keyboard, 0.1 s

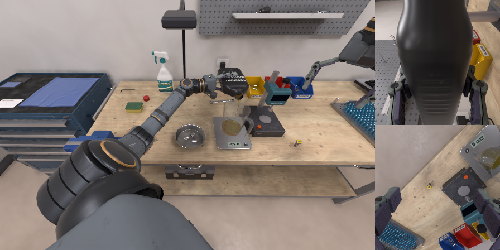R 381 228 320, 0 100 -1, -70 0 71, 106. L 216 359 633, 97 -1 24, 0 100 2, 56. Camera 579, 0 73 69, 100 0 0

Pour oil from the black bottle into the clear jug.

L> x10
